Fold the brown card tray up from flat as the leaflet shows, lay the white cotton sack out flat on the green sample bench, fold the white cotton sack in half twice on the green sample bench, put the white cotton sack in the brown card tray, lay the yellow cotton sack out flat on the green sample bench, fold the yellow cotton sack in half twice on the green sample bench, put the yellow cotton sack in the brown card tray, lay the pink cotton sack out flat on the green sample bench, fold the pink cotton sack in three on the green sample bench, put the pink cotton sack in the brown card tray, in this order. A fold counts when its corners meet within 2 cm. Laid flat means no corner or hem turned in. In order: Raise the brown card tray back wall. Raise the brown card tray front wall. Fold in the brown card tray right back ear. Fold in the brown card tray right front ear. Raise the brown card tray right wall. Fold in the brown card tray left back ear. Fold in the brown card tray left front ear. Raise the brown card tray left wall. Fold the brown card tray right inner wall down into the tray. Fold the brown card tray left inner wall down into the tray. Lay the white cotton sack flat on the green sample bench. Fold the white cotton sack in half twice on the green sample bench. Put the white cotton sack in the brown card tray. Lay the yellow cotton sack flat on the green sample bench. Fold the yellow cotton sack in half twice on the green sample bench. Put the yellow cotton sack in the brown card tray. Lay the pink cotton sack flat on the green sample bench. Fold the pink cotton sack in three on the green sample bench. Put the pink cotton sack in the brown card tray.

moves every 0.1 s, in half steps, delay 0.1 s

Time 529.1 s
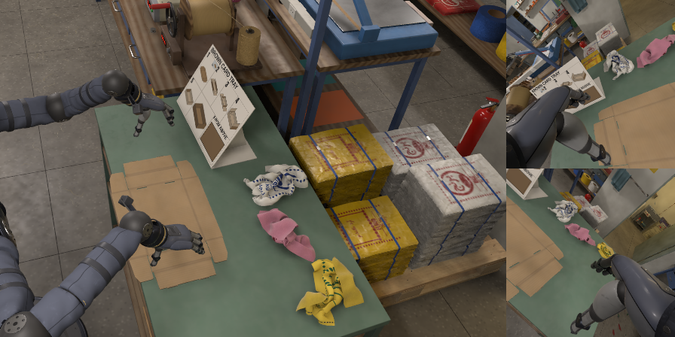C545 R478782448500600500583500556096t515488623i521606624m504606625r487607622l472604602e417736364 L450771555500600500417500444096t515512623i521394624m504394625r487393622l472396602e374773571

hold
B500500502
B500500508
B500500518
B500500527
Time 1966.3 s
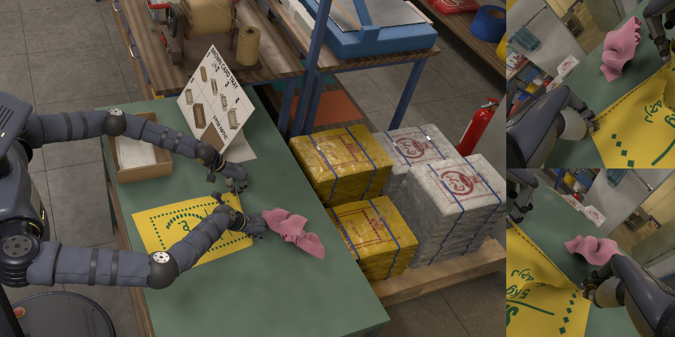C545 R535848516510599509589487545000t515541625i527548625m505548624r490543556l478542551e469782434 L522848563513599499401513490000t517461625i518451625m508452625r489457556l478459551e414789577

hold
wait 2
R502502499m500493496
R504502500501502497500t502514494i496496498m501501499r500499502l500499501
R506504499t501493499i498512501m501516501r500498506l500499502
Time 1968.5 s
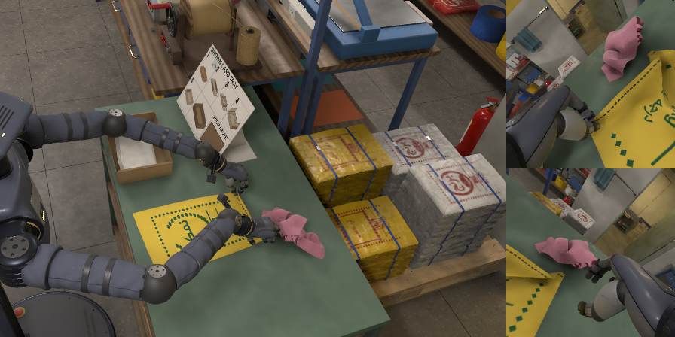C545 R540830499513599509589485544043t515518625i524575625m506576625r490540566l478539559e469772417 L523848563514599499402514489000t517461625i518451625m508452625r489457556l478459551e414790577

R466474459490488512500
R480486479
hold
hold
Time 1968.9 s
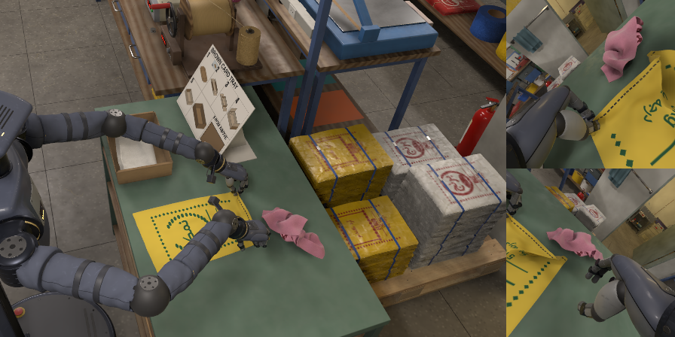C545 R532824490505600503585494552043t515518625i524575625m506576625r490540566l478539559e467767407 L523848563514599499402514489000t517461625i518451625m508452625r489457556l478459551e414790577

hold
R506514517t500506500i500496500m500495500
R512528537500504500500
R518542558500506500500i500496501m500495500
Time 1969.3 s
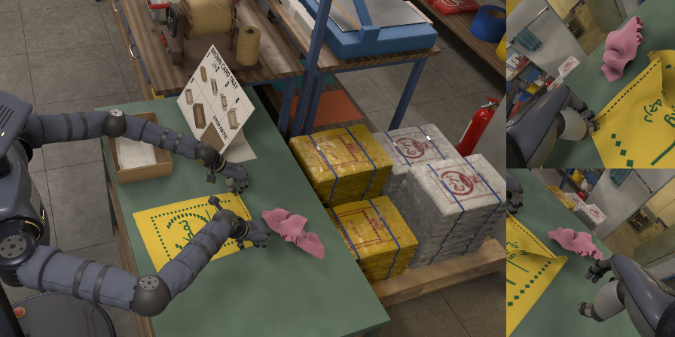C545 R532825491505600503585495552041t515519625i524574625m506575625r490540566l478539559e468767408 L522848563514599499402514489000t517461625i518451625m508452625r489457556l478459551e414790577

R523552571500508500500t500505500i500496501m500495500
R526558577500508500500t500505500i500495500m500495500
R524556573500508500500t500505500i500493500m500495500e499530599
R518550554500506500500t500505500i500493500m500495500
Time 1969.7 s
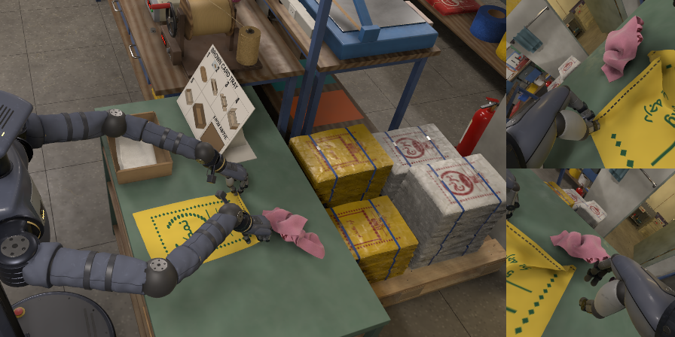C545 R537836505504600502588495547027t515526625i524568626m506568625r490540566l478539559e470774426 L523848563514599499402514489000t517461625i518451625m508452625r489457556l478459551e414790577

R512544532499504498500t500505500i500494500m500495500
R507542514t500505500i499493500m500495500
R506536508t500505500i500493500m500495500
R505528504t500505500i500493500m500495500
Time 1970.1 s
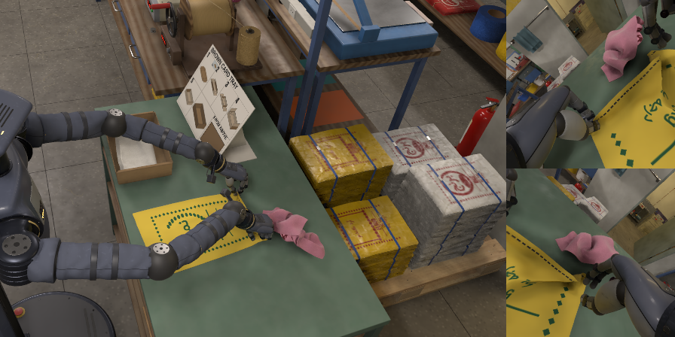C545 R540846513504600502590496544014t515532625i524560626m506562625r490540566l478539559e469780439 L522848563514599499402514489000t517461625i518451625m508452625r489457556l478459551e414789576

R502518504t500505500i500493500m500495500
R501510502t500506500i500493499m500495500
Rt499506500i500493498m500495500
Rt500506500m500495500
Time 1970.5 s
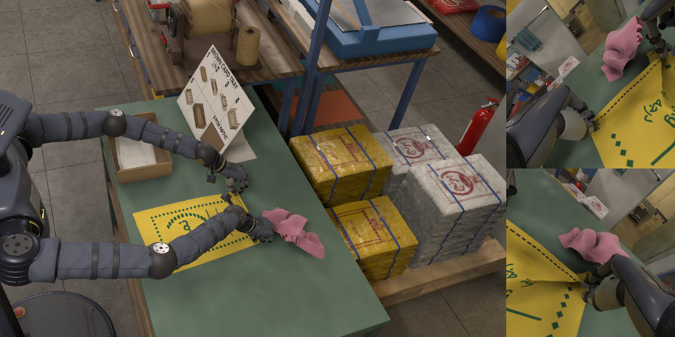C545 R541850514504600502589495544001t515538625i524552626m506555625r490540566l478539559e468783442 L523848563514599499402514489000t517461625i518451625m508452625r489457556l478459551e414789576

Rt500507499m500495499
Rm500494499
Rt501510496i498497499m500496498
Rt503526488i495488495m498488493r500500497l501500498
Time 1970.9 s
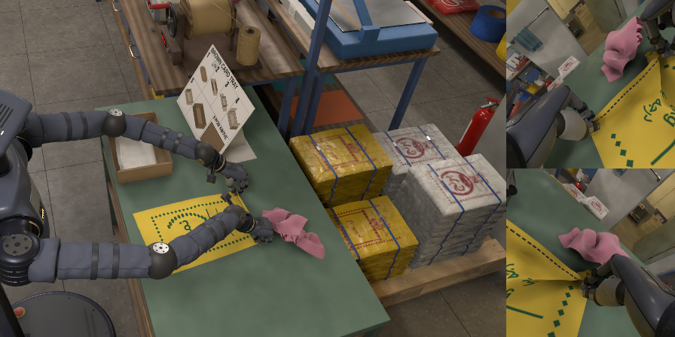C545 R541850514504600502589495544000t515542625i525549625m507550626r490540566l478539559e468783442 L522848563514599499402514489000t517461625i518451625m508452625r489457556l478459551e414789576

Rt505540477i493481491m497482488
R500502500t506542474i492479489m496480487r500500497l501500497
Rr500500497
R500502500r500500497l501500498
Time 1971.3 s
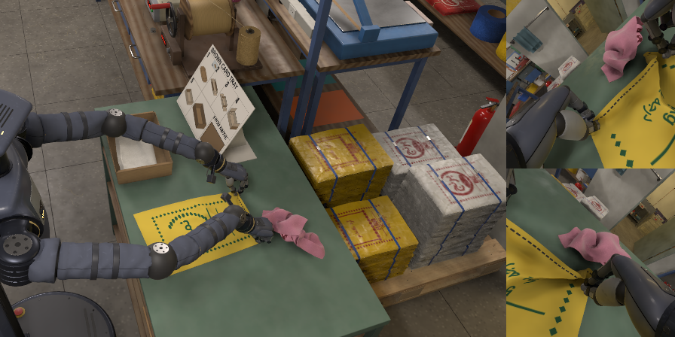C545 R541851514504600502590495544000t515547623i524548625m507549625r490540563l479539557e468783442 L523848563514599499402514489000t517461625i518451625m508452625r489457556l478459551e414789576

Rt506539475r500500497l500500498
Ri492480489r500500497l500500498
Rl500500498
R501502497r500501497l500501498
R501502493l500501498
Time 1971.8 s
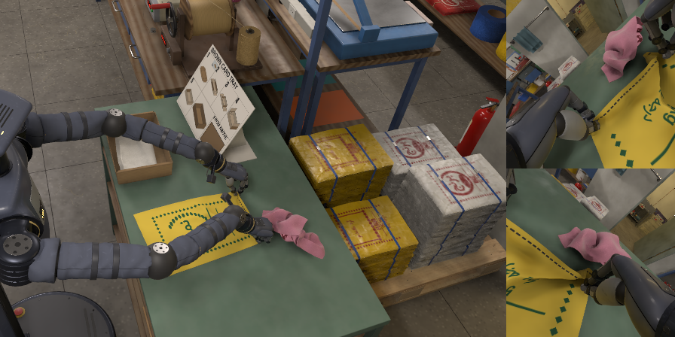C545 R541851514504600502590495544000t515548623i524548625m506549625r490540559l479539553e468783442 L523848563514599499402514489000t517461625i518451625m508452625r489457556l478459551e414789576

R502504486
R503504479r500501499l500501499
R502504477
R503504476500500500500r499501499l500501499
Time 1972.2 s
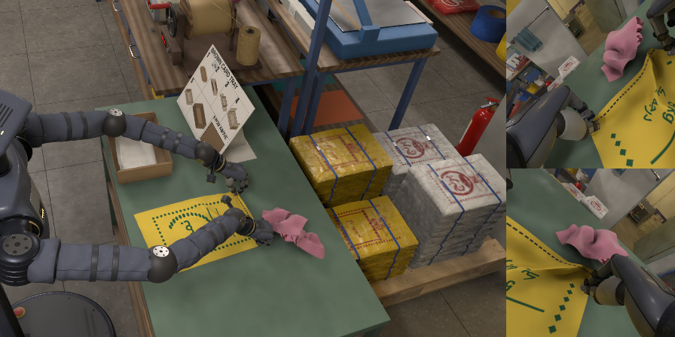C545 R541851512504600502590495544000t515548623i524548625m506549625r490541557l478541552e468783439 L522848563514599499402514489000t517461625i518451625m508452625r489457556l478459551e414789577

R503504476r499501499
R503506476
R503506476r500501499
R503506476500500500500
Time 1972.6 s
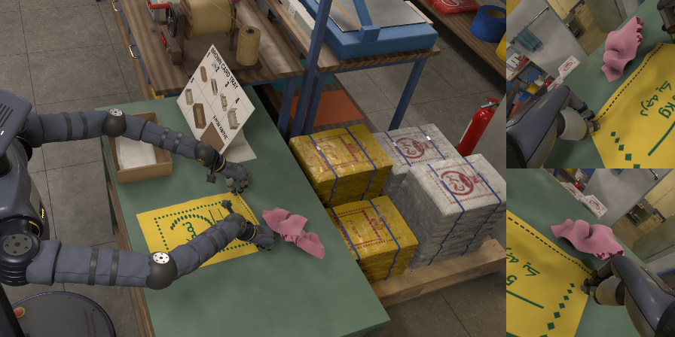C545 R542851506505600503590495544000t515548623i524548625m506549625r490542556l478542551e469783434 L522848563514599499402514489000t517461625i518451625m508452625r489457556l478459551e414789577

R503506476r500501500
R503506483
R501506488
hold
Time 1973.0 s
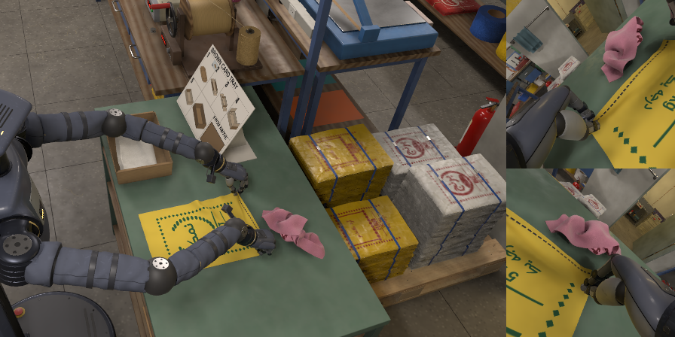C545 R542851503505600503590494544000t515548623i524548625m506549625r490543556l478542551e469783430 L522848563514599499402514489000t517461625i518451625m508452625r489457556l478459551e414789576

hold
R501506497
hold
Lt500477491i502511496m498507496r500500501
L501502502t499494496i504501499m499495499r500501504l500501501
L504502503499498498500t498513499i504484501m499479501r501502508l501502506
L505502504500496496500t497520499i502475500m500476500r500501506l501502505
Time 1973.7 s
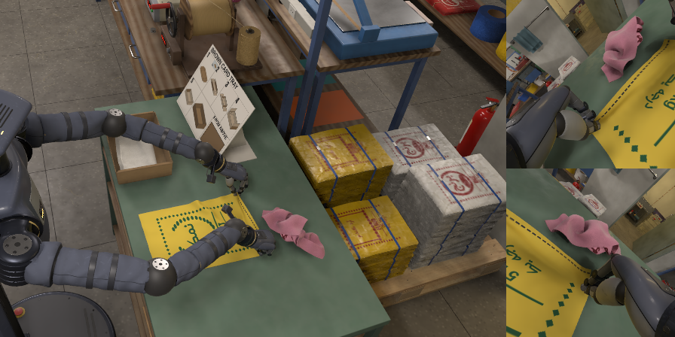C545 R542851502505600503590495544000t515548623i524548625m506549625r490543556l478542551e469783429 L522848563514599499402514489000t518462625i522451625m507451625r490458557l478459551e414789576

L505502504500496496500t498521500i501474499m499478501
L505502504498496496500t499512500i501485499m499489500r500500502l500500502
L505502504498496496500t500503500i500496500m499496500r500500502
L507502505500496496500l500500502
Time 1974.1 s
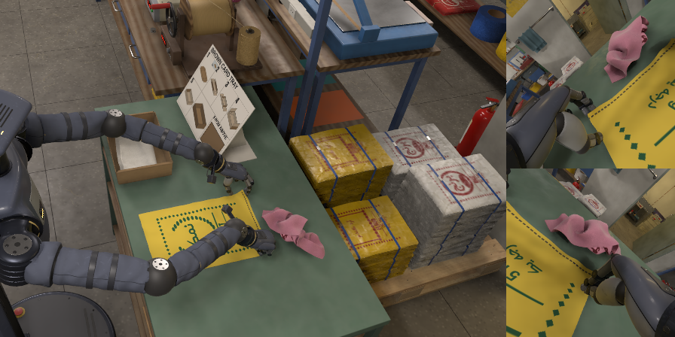C545 R542851502505600503590495544000t515548623i524548625m506549625r490543556l478542551e469783429 L523848564517599498402517486042t515482624i524424625m506425625r490459563l479461557e414790577

L510500511499496494500r500500501
R499504498 L515498517500494491500r500501501l500500502
R499488498 L513484520501494493500
R500462500 L507460519502496495500
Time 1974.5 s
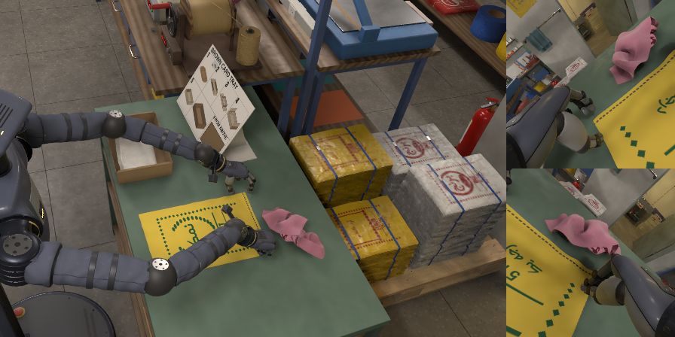C545 R542851502505600503590495544000t515548623i524548625m506549625r490543556l478542551e469783429 L525848566521598498404520483042t515482624i524425626m506424625r490459565l478461559e414791576

R491438496 L488440511501498497500l501500500
R472430485499498503500 L461436498500500504500
R453436474497496508500e501456445 L435442486497502513500e462464558
R437448465497494511500t500495501i499502500m500502500r500499502l501499502e497458437 L418454476497504517500e458462558
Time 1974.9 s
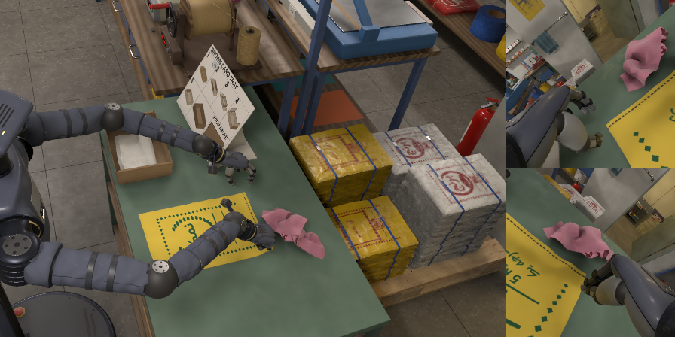C545 R540840500504600502589496545000t515548623i524548625m506549625r490543556l478542551e470777424 L523838569523597499404522481042t515482624i524425626m506424625r490460566l479461560e411786583

R430460459495492512500r500498505l501498504e492466432 L409464472497504520500
R426464457496492513500t501508497i498496498m499496498r500498506l501498505 L407468471496504522500
R425464458496492513500t505535480i494482491m498482490r500499502l500500502 L405466472496506522500
R425462459496492513500t506540475i494479489m498480487r500501498l500501499 L405466472496506522500e460468536
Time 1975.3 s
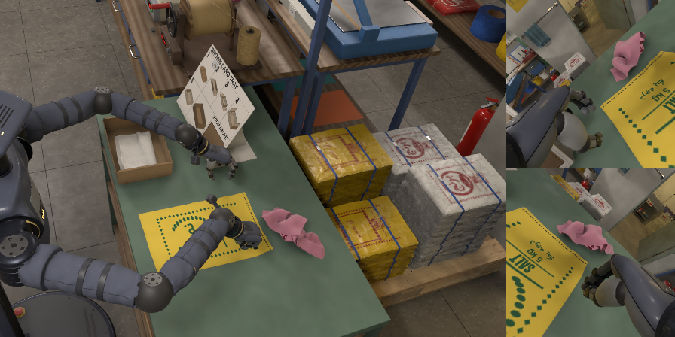C545 R525831492496600499587504549000t515544624i524551625m506551625r490541560l479540555e468769409 L504829563510599497402509483042t515482624i524425626m506424625r490460566l479461559e401780594

R425462459496492513500t504528484i495485493m499486491r500501497 L405466472496504522500
R426462457496492513500t503522488i495488494m499489493l500501498e480474447 L404468470496504522500
R427464459496492513500t504523488i496487494 L406468469496506522500
R425464459494492514500t504525487i497485493m499487493 L407466471496506522500
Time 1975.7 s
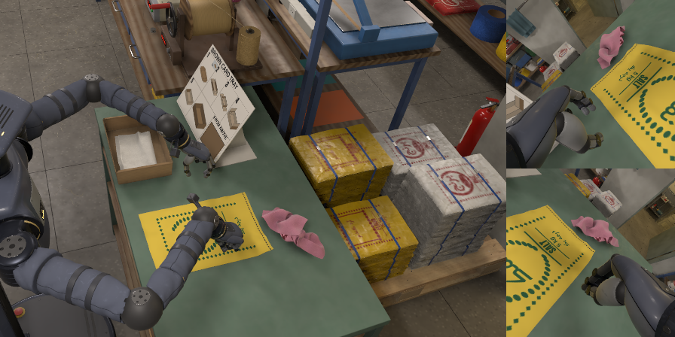C545 R508822483488599496583512554000t515549623i523550625m506549624r490542559l478541553e464765397 L483821557495600494401494486042t515482624i524425626m506424625r490460566l479461559e393773601

R434468462495492512500t504525486 L416472476496504522500
R450474472496494509500t504523487m499488493 L435476482496502518500
R469486482497496508500t504523488i499484493m499489493 L460486487497502511500
R487494493t504524488i499483493m499488493 L484496495498502505500
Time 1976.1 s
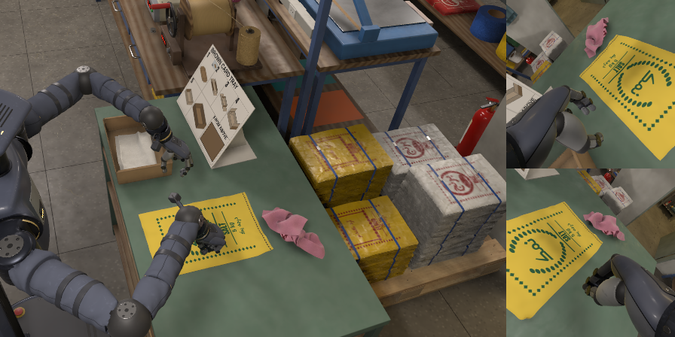C545 R494815475481598492579520557000t514549623i521552626m505548624r490542558l478541553e459762388 L465815552482598492402481489042t515482624i524425626m506424625r490460566l479461559e387770605

Rt504523488i497485493m499489493
Rt502515493i497490496m499492496l501500501 L502500499
Rt502514493m499493496r500500501l501499501
Ri501486495
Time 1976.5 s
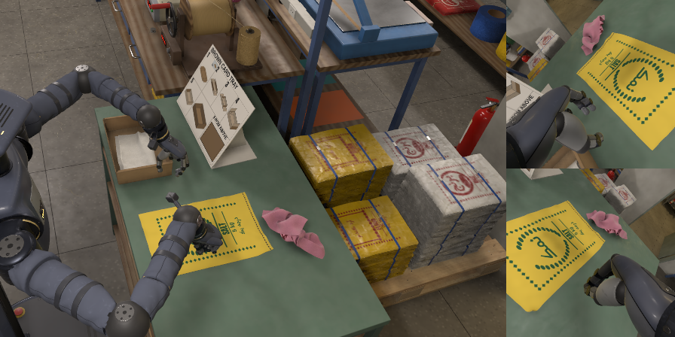C545 R493815474479597491579522558000t515548623i520554627m507548624r490542558l478541553e459762387 L463814552479597492403478490042t515482624i524425626m506424625r490460566l479461559e387769605

Rt500509496i498491496m498496497r500500501l500499501
Rt500513495i496490496m498494497r500500501
Rt501519491i495487495m498491495
Rt503525486i495484492m498488492r500500499
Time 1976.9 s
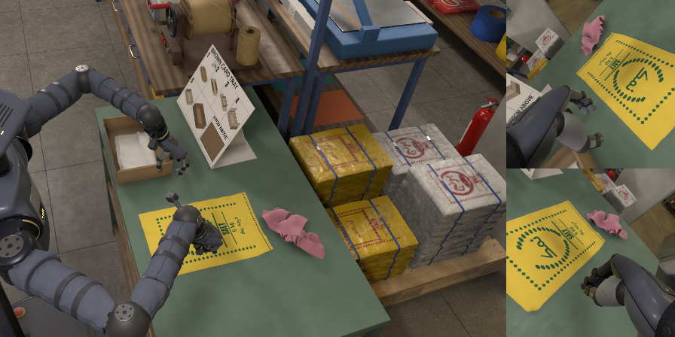C545 R492814474479597491578522558000t516548623i525551626m506548624r490542560l478540554e459762387 L463814551479597492403478490042t515482624i524425626m506424625r490460566l479461559e387769605

Rt502516493i497488495m499492496r500500499l501501499
Rt502514494m499493496l501500500
Rt503520490i498484493m499491494
Rt502519490
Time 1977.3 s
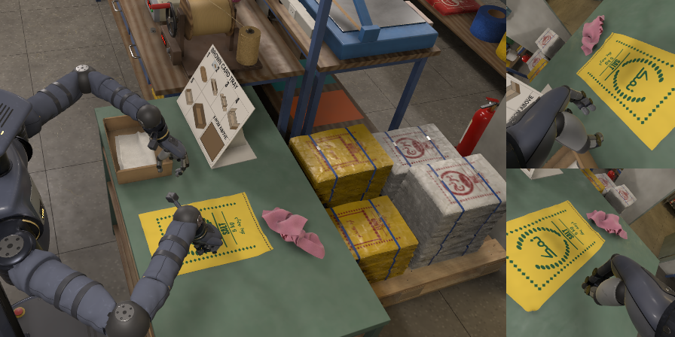C545 R492815474479597491578522558000t515549623i524553626m505548624r490542559l479540554e459762387 L463814551479597492403478490042t515482624i524425626m506424625r490460566l479461559e387769605

Rt502517491i497487494m499491495
Rt501515492i497486494m498492495
Rt502522488i496484493m499489493
Rt505530482i494481491m500486491r500500499l500501499
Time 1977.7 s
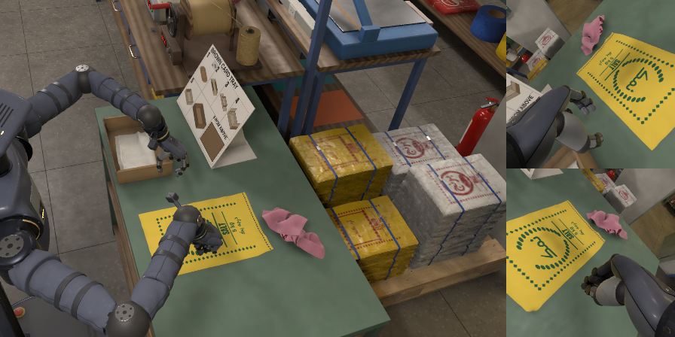C545 R492815474479597491578522558000t515550622i524551626m505547624r490542559l479540554e459762387 L463814551479597492403478490042t515482624i524425626m506424625r490460566l479461559e387769605

Rt505532480i494479490m499485490r500501498
Rt506531479i494479489m500485490l500501498
Rt503521488i495485493m500489494
Rt502518490i495487494m499491495
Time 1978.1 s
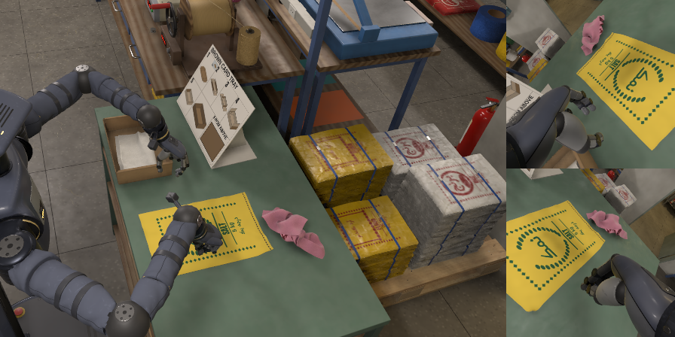C545 R492815474479597491578522558000t516552621i525549625m506547623r490543558l479541552e459762387 L463814551479597492403478490042t515482624i524425626m506424625r490460566l479461559e387769605

Rt502519489l500500501
Rt502516491i495490495m499492495r500500501
Rt499510495i496492496m498496497r500499501
Rt499509496i495491496m498496498r500499502l501499501
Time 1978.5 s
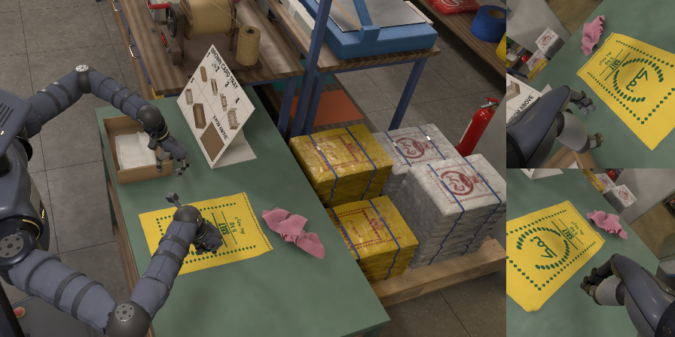C545 R493815474479597491578522558000t518551622i526551626m507547623r490542558l478541553e459762387 L463814551479597492403478490042t515482624i524425626m506424625r490460566l479461559e387769605

Rt501519490i494486494m498491495
Rt504529482i493481491m499486491r499500500
Rt503524486i494484493m499488493r499501498l500501499
Rt502517491i494489495m500493496
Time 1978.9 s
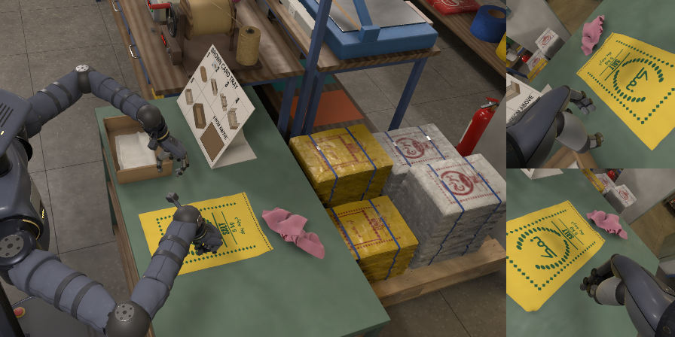C545 R493815474479597491578522558000t516556620i525548625m505542620r490542559l479540554e459762387 L463814551479597492403478490042t515482624i524425626m506424625r490460566l479461559e387769605

Rt503513493m500498499r500500499
Rt504514492
Rt505520487i496485492m500495497
Rt506522485i495484492m500494496
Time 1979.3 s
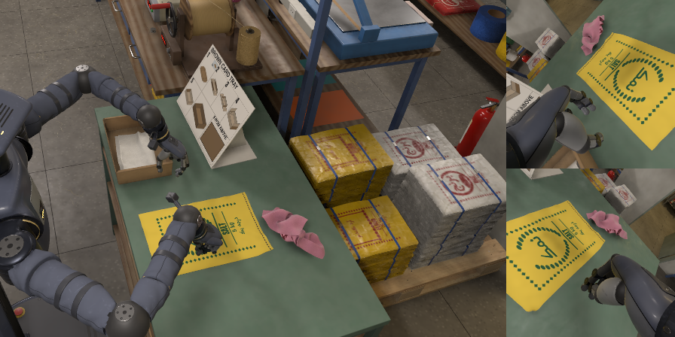C545 R493815474479597491578522558000t514556619i523548625m505541620r490542558l478541553e459762387 L463814551479597492403478490042t515482624i524425626m506424625r490460566l479461559e387769605

Rr500501499
Rt505519488i496486493m500495497l500500499
Rt504516490i496487494m500496498
hold
Rt504517490l501500500
hold
Rt504516490r500500501
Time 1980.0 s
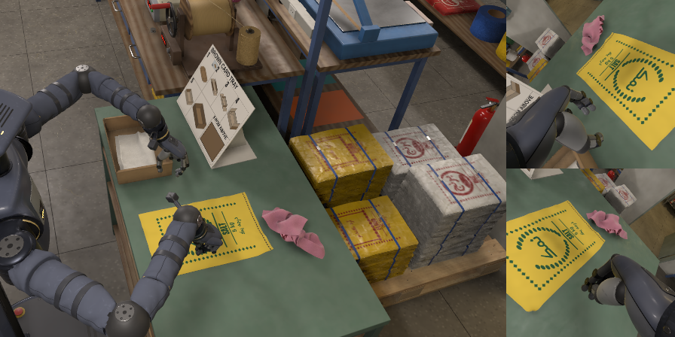C545 R492815474479597491578522558000t514557619i522548625m505540619r490543558l479541552e459762387 L463814551479597492403478490042t515482624i524425626m506424625r490460566l479461559e387769605

Rt504515491m500497499l500500501
Rm500497498
Rt504516490
Rt504516491
Rt504517490
hold
Rt504516490
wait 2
Rt504517490i497486493
Rm500496498
Rt505518489i497486493
Rt506520487i497485492m500495497r500500499
Rm500496497l501500499
Rt505519488i496487493
Rt505520487i495488494m499494497
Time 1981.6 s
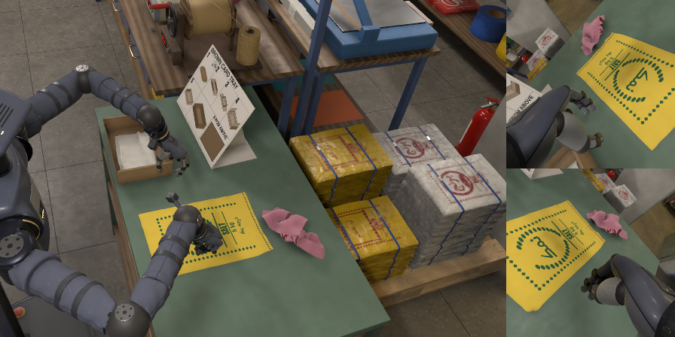C545 R492815474479597491578522558000t515558619i524545623m505540619r490543557l478541552e459762387 L463814551479597492403478490042t515482624i524425626m506424625r490460566l479461559e387769605

Rt505522485i495486493m499493496
Rt504520486i495487493m499494496r500500499
Rt502512494i496491496m500499499r499500500
Rt503512493i496490495m500498499r500500501l500500501
Rt503515491i496489494m500497498
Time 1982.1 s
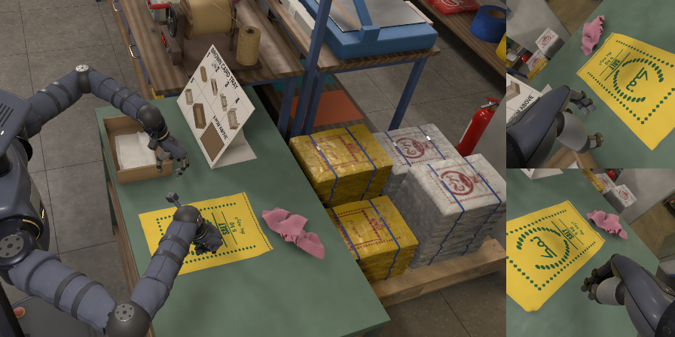C545 R493815474479597491578522558000t515558619i523547624m505540619r490543557l479541552e459762387 L463814551479597492403478490042t515482624i524425626m506424625r490460566l479461559e387769605

Rt505517489i497486493m500496498
Rt507522485i497483491m499494496r500500499
Ri495485492l500500499
Rt505520487i496486493
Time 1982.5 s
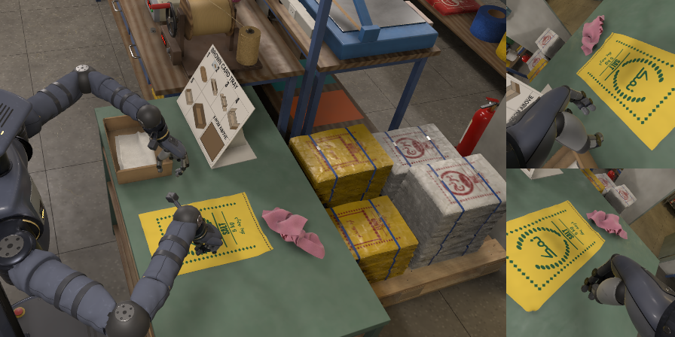C545 R492815474479597491578522558000t515559618i523546623m505540619r490543558l478541553e459762387 L463814551479597492403478490042t515482624i524425626m506424625r490460566l479461559e387769605

Rt504516490i496488494m500496498
Rt503514491i496489495m500497499
R493506504502498499500t504515491i496488494m500497498
R479522511501492497500t504516490m500496497
